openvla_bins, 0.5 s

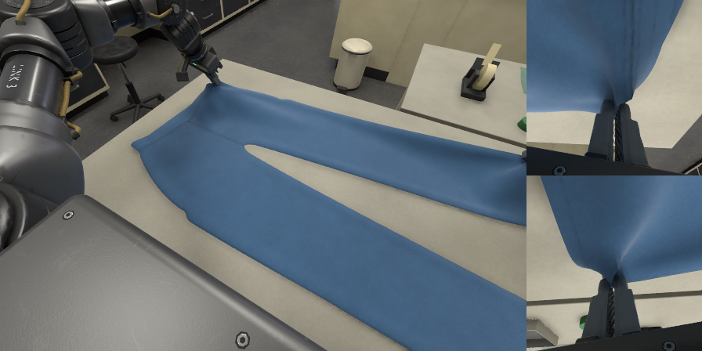R 619 -48 558, 22 25 94, -93 -25 28, 3. L -157 -310 791, 22 25 94, -78 -54 33, 4. Base. Head 30 52. Camera 494, 0 -62 -79

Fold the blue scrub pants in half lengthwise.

120 121 94 124 121 85 5 122 123 108 145 140 168 7 128 128 128 128 128
